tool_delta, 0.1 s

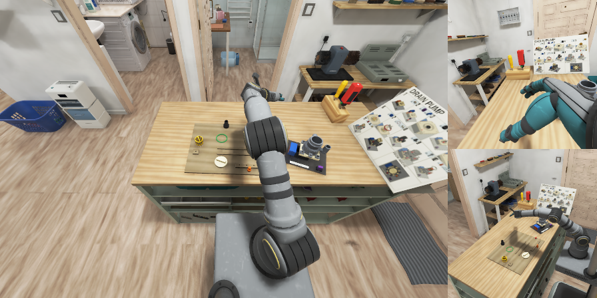R 234 463 672, 13 63 77, 98 2 -18, 75, tips 12 -4 104, 20 83 106, 5 83 105. Base. Head 0 53. Camera 675, 0 80 60, 100 0 0

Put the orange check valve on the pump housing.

R500500500500500500501t500500500i500500500m500500500 B496551501 E501500
